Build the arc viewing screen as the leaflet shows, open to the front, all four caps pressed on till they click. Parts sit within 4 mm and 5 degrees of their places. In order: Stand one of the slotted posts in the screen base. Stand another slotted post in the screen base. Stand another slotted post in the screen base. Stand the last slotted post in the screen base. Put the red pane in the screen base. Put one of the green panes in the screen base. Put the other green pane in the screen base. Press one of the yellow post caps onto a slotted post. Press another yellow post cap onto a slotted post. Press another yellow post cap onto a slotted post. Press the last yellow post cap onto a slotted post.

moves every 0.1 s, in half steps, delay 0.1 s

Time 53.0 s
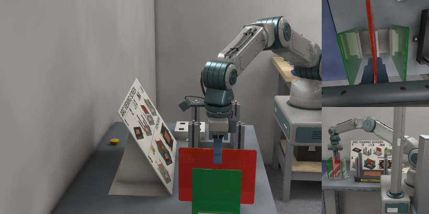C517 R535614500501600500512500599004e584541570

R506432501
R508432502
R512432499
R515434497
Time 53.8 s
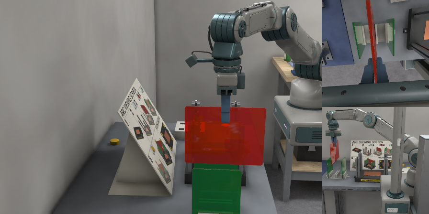C517 R539585499501600500512500599004e589534571

R514446517
R511454531
R506462546
R504470557
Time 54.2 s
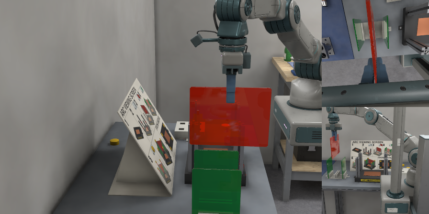C517 R542574502501600500512500599004e591527574

R500476562
R498480562e507448558
R498482559500494500500
R498484554500488500500
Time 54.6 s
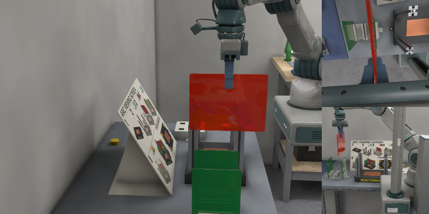C517 R542569515501600499512501599004e594513586

R496488545500480500500
R490494540501472502500
R486496540501468502500
R487496542502468499500
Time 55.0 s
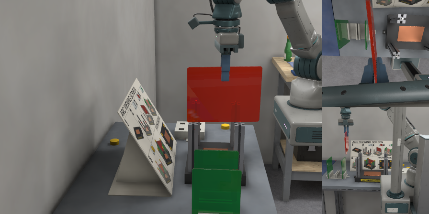C517 R541567525500600500497500600004e595507595

R488496544502468499500
R490498543500468500500
R489500541500470500500
R488498539500470500500
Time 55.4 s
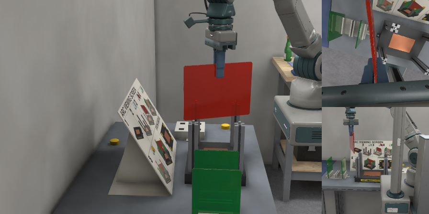C517 R538566534500600500472500596004e595503601

R488498539500468500500
R489496541500468500500
R491496542500468500500
R490498540500468500500
